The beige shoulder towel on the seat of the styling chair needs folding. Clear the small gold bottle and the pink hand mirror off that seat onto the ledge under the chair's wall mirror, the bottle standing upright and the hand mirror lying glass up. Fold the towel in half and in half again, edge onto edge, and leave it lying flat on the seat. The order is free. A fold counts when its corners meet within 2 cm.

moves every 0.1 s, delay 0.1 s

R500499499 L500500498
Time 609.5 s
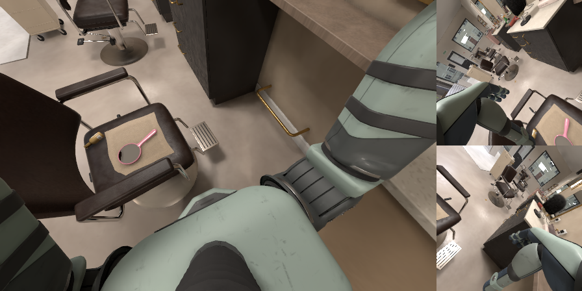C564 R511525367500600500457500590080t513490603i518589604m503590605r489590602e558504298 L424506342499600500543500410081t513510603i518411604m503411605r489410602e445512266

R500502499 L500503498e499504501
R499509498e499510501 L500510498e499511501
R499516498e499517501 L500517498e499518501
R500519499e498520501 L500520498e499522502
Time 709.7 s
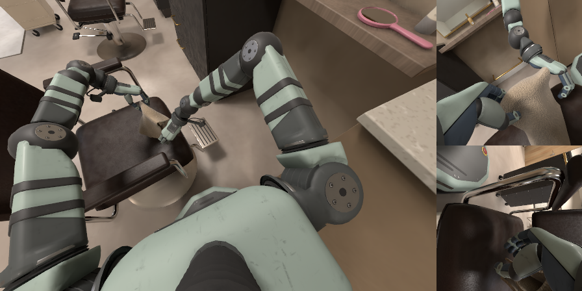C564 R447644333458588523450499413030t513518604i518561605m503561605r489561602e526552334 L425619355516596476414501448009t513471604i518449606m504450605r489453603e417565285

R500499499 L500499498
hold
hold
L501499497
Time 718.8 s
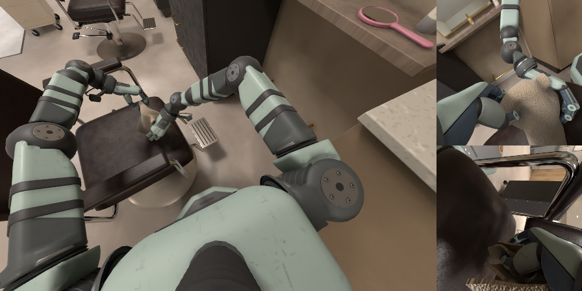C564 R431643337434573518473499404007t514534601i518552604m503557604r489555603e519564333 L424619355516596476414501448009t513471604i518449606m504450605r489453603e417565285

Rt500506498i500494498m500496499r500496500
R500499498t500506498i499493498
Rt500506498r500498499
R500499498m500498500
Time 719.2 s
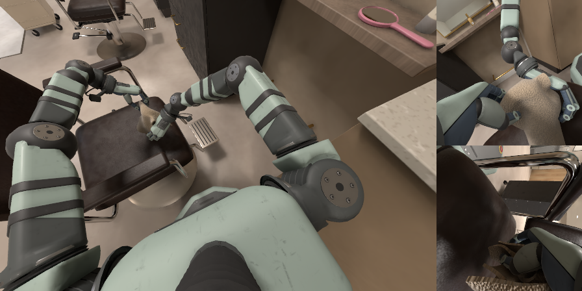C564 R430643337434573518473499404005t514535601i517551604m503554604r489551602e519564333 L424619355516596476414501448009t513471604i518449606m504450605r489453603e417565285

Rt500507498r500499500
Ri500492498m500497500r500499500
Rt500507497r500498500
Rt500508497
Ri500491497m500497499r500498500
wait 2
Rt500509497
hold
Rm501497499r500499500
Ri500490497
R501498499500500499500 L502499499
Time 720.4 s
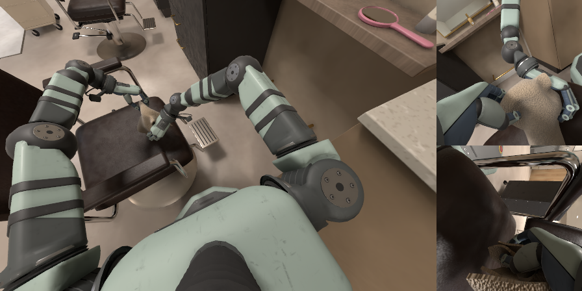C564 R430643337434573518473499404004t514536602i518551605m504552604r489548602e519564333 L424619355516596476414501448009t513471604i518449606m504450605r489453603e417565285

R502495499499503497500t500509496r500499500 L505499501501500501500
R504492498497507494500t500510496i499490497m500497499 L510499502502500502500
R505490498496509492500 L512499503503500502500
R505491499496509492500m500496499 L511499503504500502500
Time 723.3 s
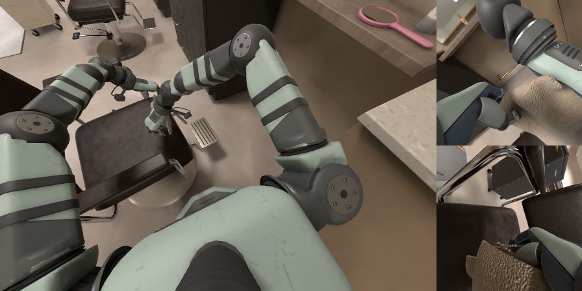C564 R440633336473594521436499423003t514534603i519550606m503551605r489545602e523546331 L440621363505599490414499448009t513471604i518449606m504450605r489453603e422556286

R529506504503507503500 L532512506498501507500
R526510503502506502500 L528515506498501507500
R517515500501503501500 L518521503498500506500i499514495
R508519498 L510526500498500505500
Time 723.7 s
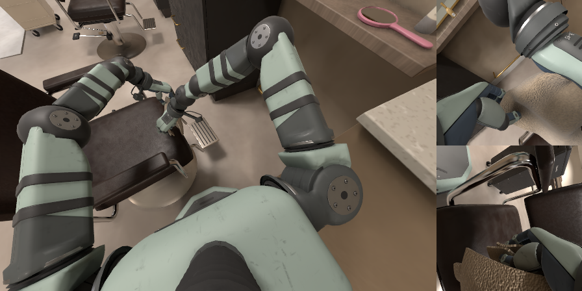C564 R449637338472592526430499428003t514534603i519550606m503551605r489545602e530546334 L450626366497599487414490449009t513471604i518449605m504450604r489453603e431560291

R503520497 L504529499498501505500
R500520496 L502529498499501505500
R493518494 L495524495499500504500r500503499
R485514491 L486518491499500503500
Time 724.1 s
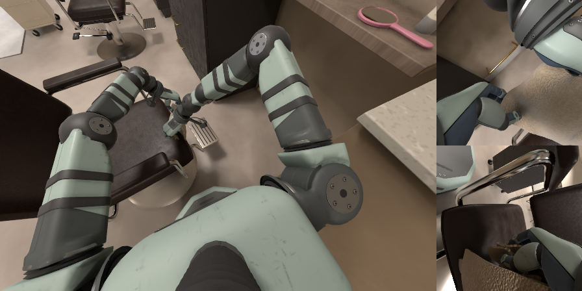C564 R450645337472592526430499428003t514534603i519550606m503551605r489545602e527551334 L451639365489598484415483450009t513472604i519450605m504450604r489453603e436568292

R477507488 L477510488
R472502487 L473503486
R470499487 L470499486
R470499487e480511493 L471499487
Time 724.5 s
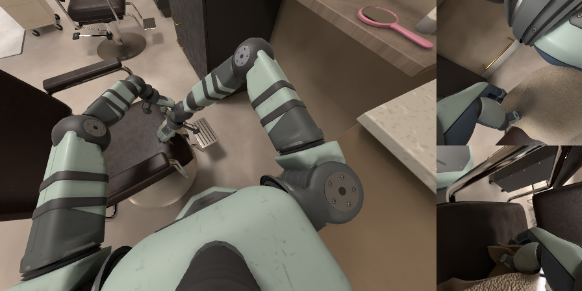C564 R438648332472592526430499428003t514534603i519550606m503551605r489545602e518555332 L440643360488598484415481450009t513472604i519450605m504451604r489453603e428565290

R470499486 L471500486
R470499486 L470500486
R469499486 L469500485
R469499486 L470500485
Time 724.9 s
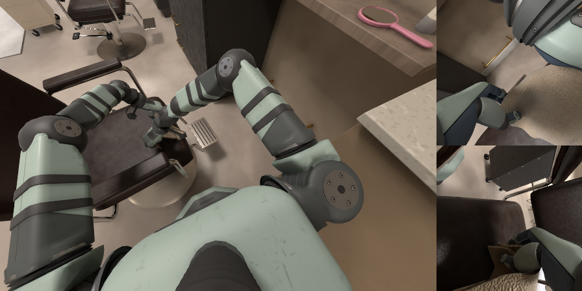C564 R425648326472592526430499428003t514534603i519550606m503551605r489545602e509559328 L427643355488598484415481450009t513472604i519450605m504451604r489453603e420562286

R469500485 L469500485
R469499486 L470500485
R469499486 L470500486
R472499487 L472501486
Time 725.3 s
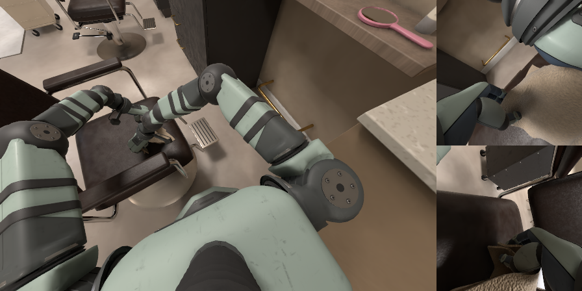C564 R411649320472592526430499428003t514534603i519550606m503551605r489545602e499564320 L413644349488598484415481450009t513472604i519450605m504451604r489453603e413562282

R483499491 L483500491
hold
R501499500
hold
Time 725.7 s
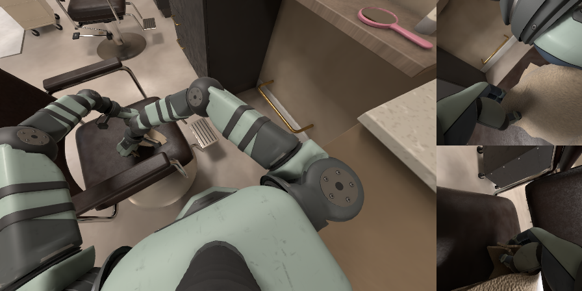C564 R407648318472592526430499428003t514534603i519550606m503551605r489545602e496566317 L409644347488598483415481450009t513472604i519450605m504451604r489453603e411562281

hold
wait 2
R502500500 L501499499
hold
hold
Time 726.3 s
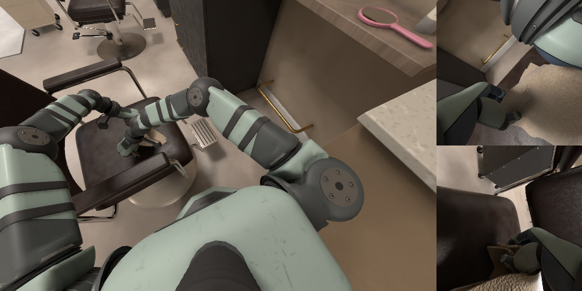C564 R407649318472592526430499428003t514534603i519550606m503551605r489545602e496566318 L409644347488598483415481450009t513472604i519450605m504451604r489453603e411562281

hold
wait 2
R501498499500502503500 L501504499502501497500
R502498499499503506500 L500509499503502494500
R501499499498503507500 L499512499503502492500
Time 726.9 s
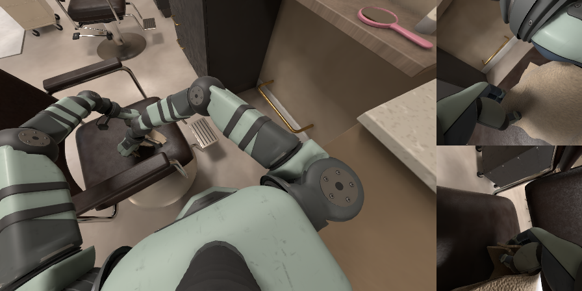C564 R407649318468591526429495430003t513534603i519550606m503551605r489546602e497566319 L409647347493599486413488452009t513472604i519450606m504451604r489453603e410565281

R501499499498504508500 L499511499503501492500
R501498498498504508500 L500511499503501492500i498514495
R502498498498503507500 L500510498503502493500
R502498498498503507500 L500510498502501495500
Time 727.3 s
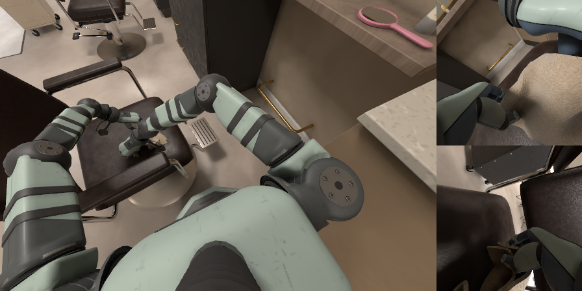C564 R407648317460588525426486434003t513534603i519550606m503551605r489546602e501567322 L409651347504599490412498453009t514471604i519449606m504450605r489453603e408576279

R502498499498504507500 L500507498
R502499498498504507500 L501506498
R501499499498503507500 L502507498
R499499498 L502507498500500500500t501486495i499510496m500503499r501500499
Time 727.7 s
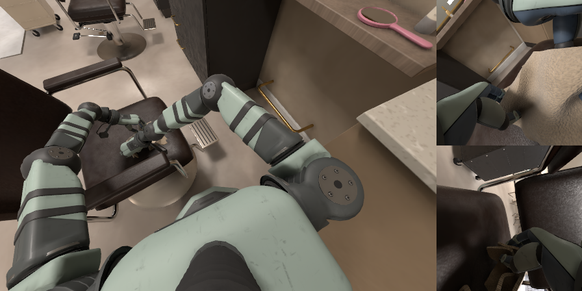C564 R407648317452584525425475439003t513534603i519550606m503551605r489546602e503570325 L408653347505599491412501453009t514471604i519449606m504450605r489452603e409580280

R498499498500501502500 Lt500495499i499504498m499500500r501497499
R497499497 Lt499505500i499497499m499495500r501492499
R497500498 Lt499503501i499500499m500498500r500496499
R497499498 Lt498507501i499497500m500496500r500494499
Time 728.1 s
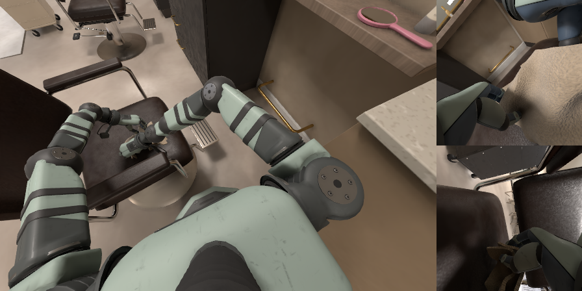C564 R406648316452584525425475439003t513534603i519550606m503551605r489546602e503571325 L408654347506599491412501453014t514474604i518446605m503447605r490446602e409581279

R497499497 Lr500497500
R497498497 Lt498509501i500493500m500492501r500495500
R497499497 Lt499506500i500496500m500495501r500499500
R497499498 Lt499509500i500493500m500492501r500497500
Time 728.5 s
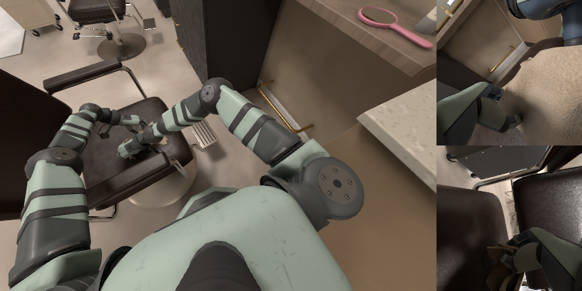C564 R404648315452584525425475439003t513534603i519550606m503551605r489546602e502571324 L408654347506599491412501453024t513479605i518442605m503442605r489442602e409581279

R497499498 Lt499506500i500496500m500495501r500499500
R497498498 Lt499509500i500493500m500492500r500496500
R497499497 Li500494500m500493500
R497499497 Lt499509500i500491500m500490500r500494500
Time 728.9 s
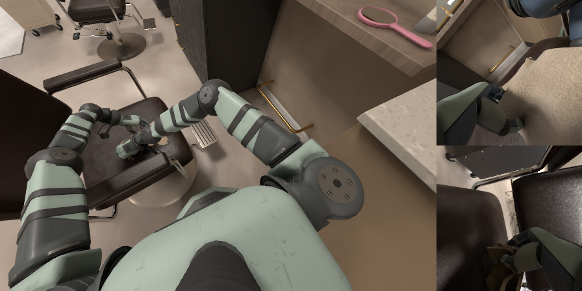C564 R402648314452584525425475439003t513534603i519550606m503551605r489546602e501572323 L408654347506599491412501453037t512486604i518436605m503436605r489439602e409581279

R497499497
R498499497 Lt499509499i500491499m501491500r500494500
R498499498 Lm501493500r500495500
R497499498 Lt500509499i499491500m501491500r500493500
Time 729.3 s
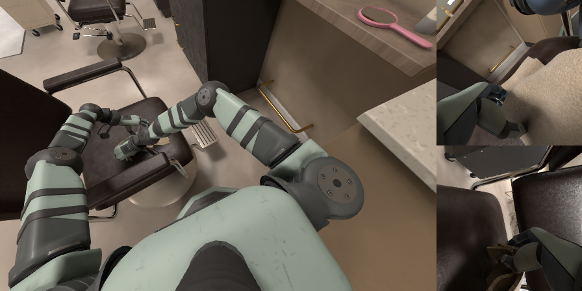C564 R401647313452584525425475439003t513534603i519550606m503551605r489546602e500572322 L408654347506599491412501453055t512495604i518427604m504427604r489432602e409581279

R497499497 Lt500507500i499493500m500492500r500494500
R497499497 Lt500509500i499491500m500490500r500493500
R497499497 Lm500492500r500495500
R497499497 L502502499t499508499i500492499m500491500r500493500
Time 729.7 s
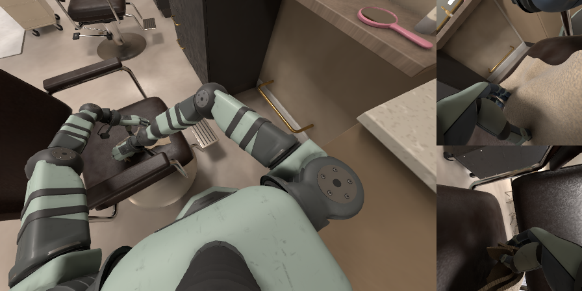C564 R399647312452584525425475439003t513534603i519550606m503551605r489546602e498572320 L408654347506599491412501453074t513504604i517418605m504417604r489424602e409581279

R498499498 L502503499
R498499498 L502503498t499507499i500493499m500493500r500493500
R497499498 L502504497t499504500i500496500m499496500r500496500
R497499497 L501505498t499504499i501495499m499495500r500494500
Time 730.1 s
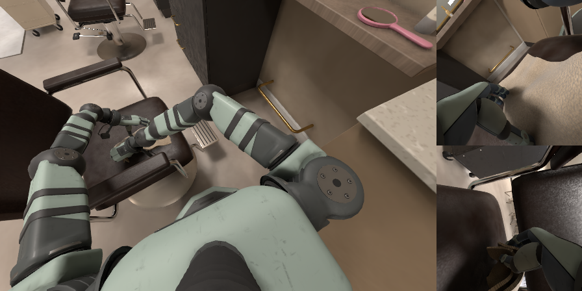C564 R398647311452584525425475439003t513534603i519550606m503551605r489546602e497573319 L408655348506599491412501453081t513513603i517409604m504410604r489416602e409582280

R497499497 L501506498t499505498i501495498m499493500r500493500
R497499498 Lt499508496i501492496m499490497r500490498
R497499498 Lt498510494i500489494m499488495r500489495
L503505497t499513491i500488492m499485491r500489493
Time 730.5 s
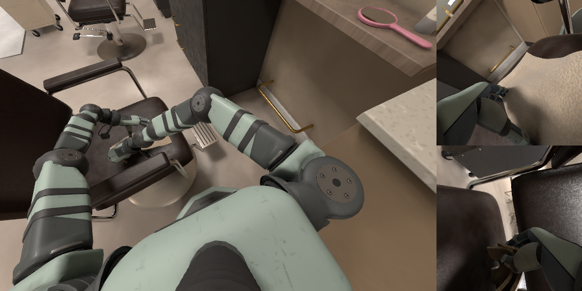C564 R396647310452584525425475439003t513534603i519550606m503551605r489546602e496573318 L408655348506599492412501453081t512519599i518404601m504403602r489406600e410584280

Lt500511491i500489492m499486491r500492494
Lt498508492i500492493m499490493
Lt498502496i500494493m499497497
Lt500497503i500504501m500504501r500500501
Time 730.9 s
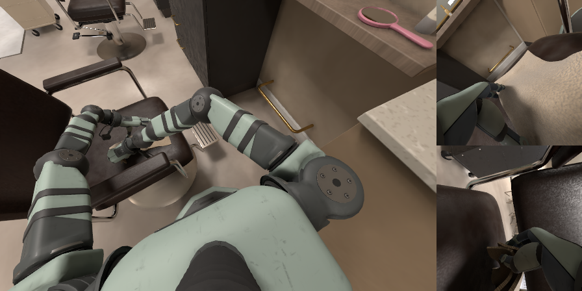C564 R396647310452584525425475439003t513534603i519550606m503551605r489545602e496573318 L408656347506599491412501453081t511530590i518393594m503390593r489398595e410584280

Lt502494505i500520510m501508503r500504503
L502498499t502488508i500524512m501510504r500508505
L502498498t501486507i500523509m500508503r500509505
Lt501488506i499519506m500506502r500507504
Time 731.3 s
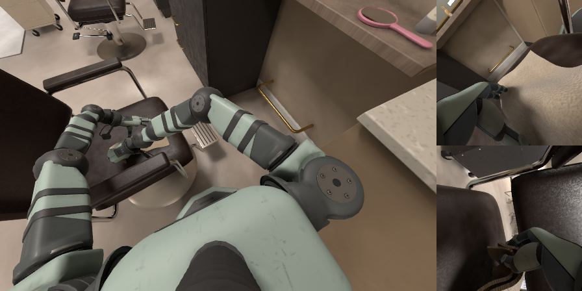C564 R396647310452584525425475439003t513534603i519550606m503551605r489546602e496573318 L409655348506599492412501453081t513519598i518409603m503400597r489405599e410583280

Lt500494503i499513504m500503502r500504503
Lt500501500i500508503r500503502
Lt500502499i500509502m500502503r500506501
Lt500503498i500508501
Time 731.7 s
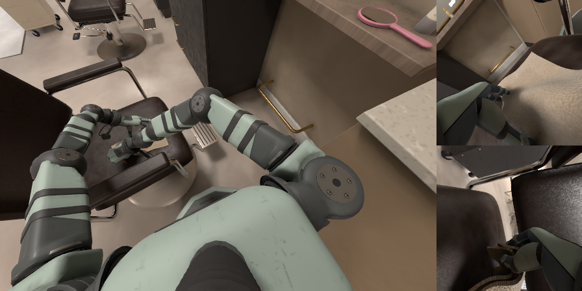C564 R396647310452584525425475439003t513534603i519550606m503551605r489546602e496573318 L409655348507599492412502453081t513515600i518414605m503403599r489411602e410583280

Li500507501m500502502r500505500
L500504497t499502499i500504500r500503500
Lt499502499i500503500m500501501
Lt500503500i500503500
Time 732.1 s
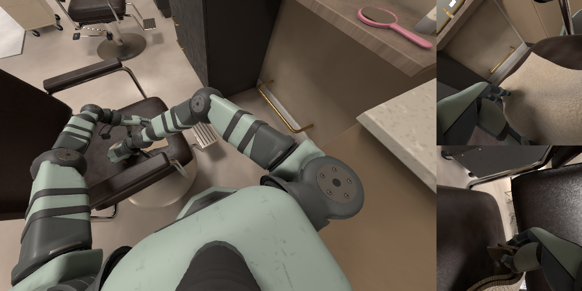C564 R396647310452584525425475439003t513534603i519550606m503551605r489546602e496573318 L409655348507599492412502453081t513518599i518417606m503405602r489415602e410583280

Lt500502499i500502499
hold
Lt500501499i500503500m500499500
R500500499499499500500t501512496i498490497m500496499
R498500498498498500500t501504498i499495498m500498499r500503500
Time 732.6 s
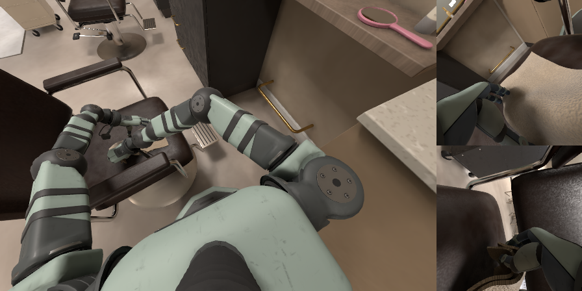C564 R396647310452584525425475439003t513534603i519550606m503551605r489546602e496574318 L409655348507599492412502453081t513520598i518414604m503404602r489415602e410583280

R497501497497498501500t500496500i499500499m500501500r500506500
R497502496496497501500t500489501i500506499m500505500r500510500
R497502496496497500500t500493501i500502500m500501500r500504500
R496502496497498500500t500491501i500505500m500503500r500505500
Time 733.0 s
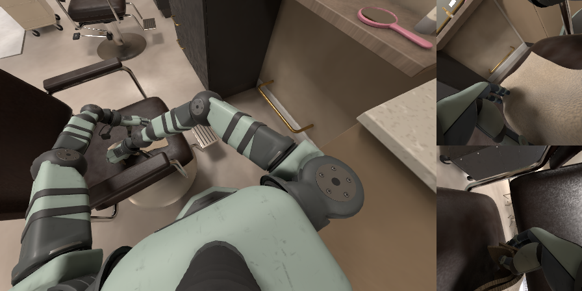C564 R395648309450585519427471438013t513528604i518553605m503554605r489553602e495577317 L409655348507599492412502453081t513520598i518414605m503404602r489415602e410583280

R497502496496497501500t500496500
R497501495495496501500t500494500i500506500m500505500r500506500
R498501493494495501500t500493500i500508500m500508500r500508500
R499502492493495501500t500493500i500507500m500508500r500507500
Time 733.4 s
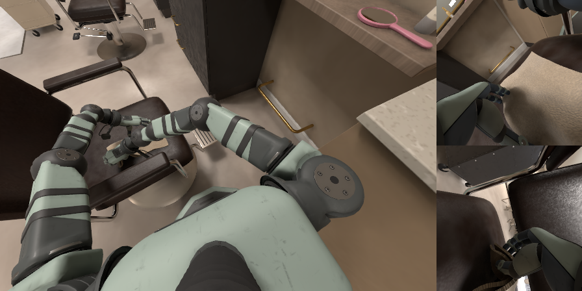C564 R393649306449585511431467436024t513521604i518558605m503557605r489558602e494581315 L409655348507599492412502453081t513520598i518414605m503404602r489415602e410583280

R500502492493495501500
R501501492493495501500
R503500492493495501500
R504500493494495501500
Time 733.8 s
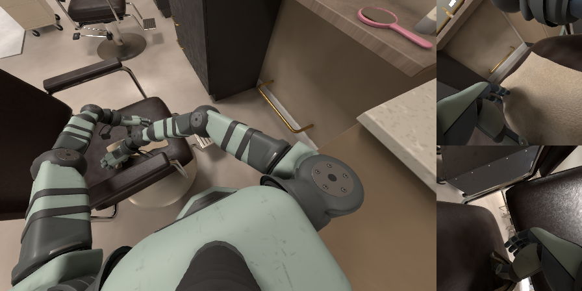C564 R393650302448585496437458435036t512515604i518563605m503564605r489564602e494587314 L409655348507599492412502453081t513520598i518414605m503404602r489415602e410583280

R505500493494495501500
R505500492493495501500
R504500495495496501500
R502499497
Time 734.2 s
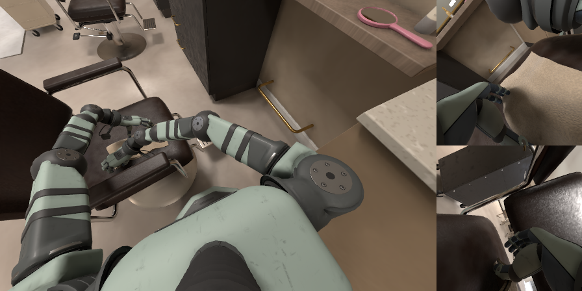C564 R394650299447584486441452434036t512515604i518563605m503564605r489564602e495591312 L409655348507599492412502453081t513520598i518414605m503404602r489415602e410583280

R501499498499500500500
hold
hold
R503490500500499497500t500496500i500503500m500503500r500504500 L501497497i499503501r500501500
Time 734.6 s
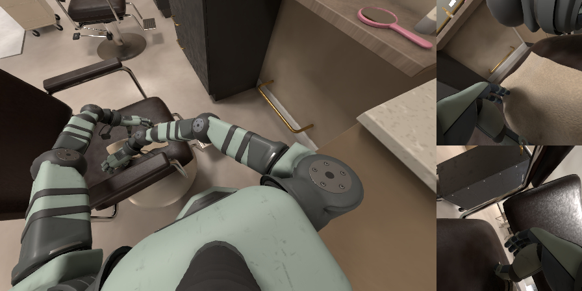C564 R394650299447583485442451435036t512515604i518563605m503564605r489564602e495591312 L409655348507599492412502453081t513520598i518414605m503404602r489415602e410583280

R506481500500498494500t500498500i500502500m500502500r501502500 L501490497t501500501i500498499r500495499
R510476503500499492500t500495500i500505500m500504500r501505500 L501485498t500499501i500491496m500498499r500489497
R514476507501501490500t500493500i500507500m500507500r500507500 L501482499t502498501i500488495r500487496
R518479514502504488500t500490500i500510500m500509500r500510500 L501481499
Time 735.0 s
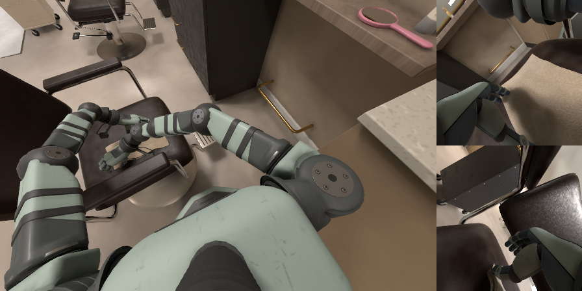C564 R398643299456588484438457434043t512512604i518567605m503567605r490568602e496578318 L409651347506599491412501453081t513520598i518409603m503403601r489408600e408576279

R522484519503506486500t500489500i500511500m500511500r500511500e511468513 L501480498501500501500
R523486521503507485500t500488500i500511500m500511500r500511500 L501479497502499501500
R523486521503507485500t500489500i500510500m500511500r500510500 L501477497503498502500t499501500
R523486522503507486500t500489499i500510499m500511500r500509499 L501475497504498502500t498500500
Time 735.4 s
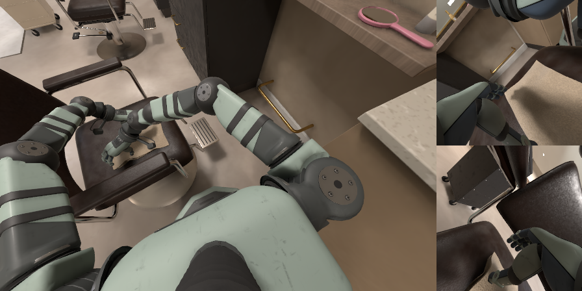C564 R407636308474596491425474439070t512498604i518581605m503581605r490581603e501563322 L408643346505600493412501452081t515518599i518403600m503402601r489402598e404565276

R523487522503507486500t501492498i500507498m500508499r500508499 L501475496504498502500t498500500
R523487522504507485500 L500475495504497502500
R522488520504506486500 L500476496504497502500
R514492511502504492500 L501484497
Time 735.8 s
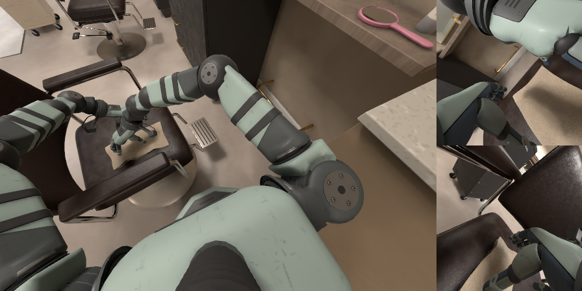C564 R418631319497600499415497447080t513488603i518587605m503590604r489591602e503552322 L408631345501600500414501448081t513518599i518403600m503402601r489402598e402552271

R505497504 L501494499501500501500
hold
hold
hold
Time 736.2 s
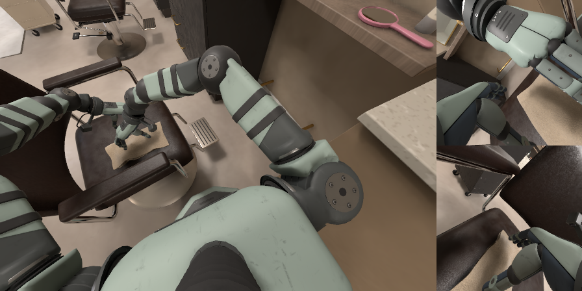C564 R420630320499600499414499448080t513488603i518587605m503590604r489591602e504551322 L408630345500600501414501448081t513518599i518403600m503402601r489402598e402551271

hold
L501500500
hold
hold
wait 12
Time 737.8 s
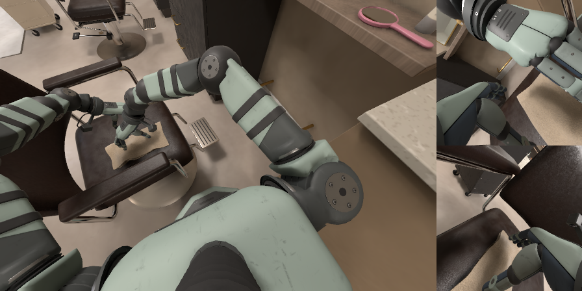C564 R420630320499600499415499448080t513488602i518588605m503590604r489591602e504551322 L408630345500600501414501448081t513518599i518403600m503402601r489402598e402551271

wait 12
L496515498t500501499i500499499m500499499r500499499
L491530496t498504498i500496497m500496497r500496497
L489538494t497504497
L489536494t499503498
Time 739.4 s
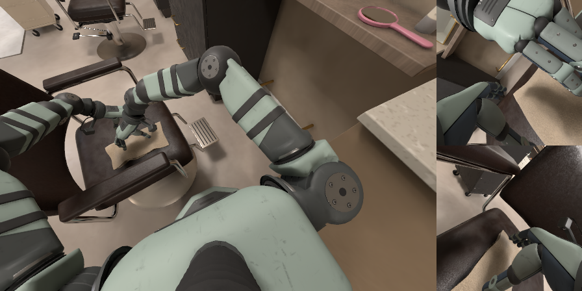C564 R420630320499600499415499448080t513488602i518588605m503590604r489591602e503551322 L405638344500600501414501448081t512520598i518401598m503400599r489400596e401559272

L490536494t502501499
L491534495
L495526497
L499516499
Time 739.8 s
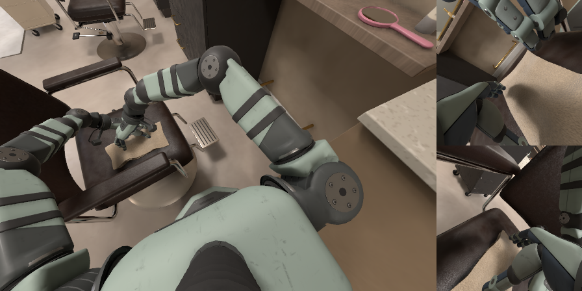C564 R420630320499600499415499448080t513488602i518588604m503590604r489591602e504551322 L401654342501600500414501448081t513522596i518399597m503398598r489398595e401572273

L501506499
Lt499500500
hold
L501502499
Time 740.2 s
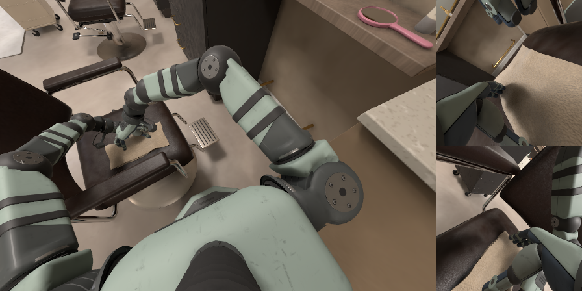C564 R419630320499600499415499448080t513488602i518589604m503590604r489591602e503552322 L401656342500600501414501449081t513523596i518398597m503398598r489398595e401573273

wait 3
L501502499t498500500
L501503499t499498501i500503501m500502501r500502501
L501502499t499495503i500502501m500501500r500505503
L501501498t499490505i500506503m500503501r500506504
